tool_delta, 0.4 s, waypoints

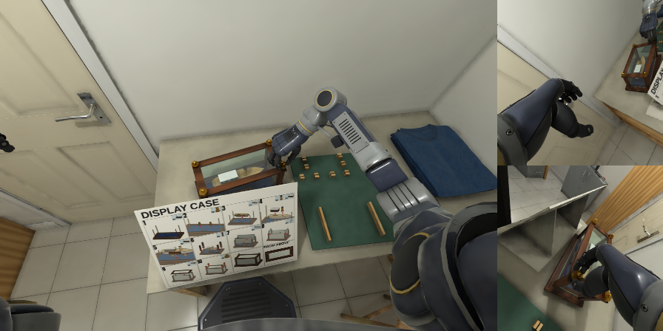R 113 592 397, 0 100 -3, -94 -1 -34, 16, tips 15 30 124, 24 60 125, 6 62 125, -10 43 56, -22 42 51. L -457 317 209, 8 98 19, -36 21 -91, 66, tips 15 -6 125, 21 -87 125, 4 -87 125, -12 -88 122, -27 -89 109. Base. Head -9 56. Camera 1576, 0 83 55, 100 0 0

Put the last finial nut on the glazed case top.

R500500506500500500485t501510497i498494498m500497499r500500500l501500500 L500500500t500500500i500500500m500500500r500500500l500499500 B500500500
